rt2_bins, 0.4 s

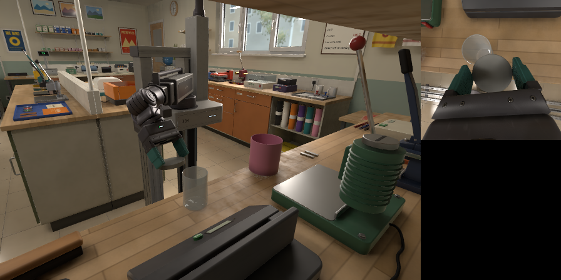R 503 -301 143, 67 14 -73, 21 -98 1, 77. Camera 1009 -558 414, -74 57 -36, 61 79 2

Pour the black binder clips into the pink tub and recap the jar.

0 115 147 128 129 127 127 73
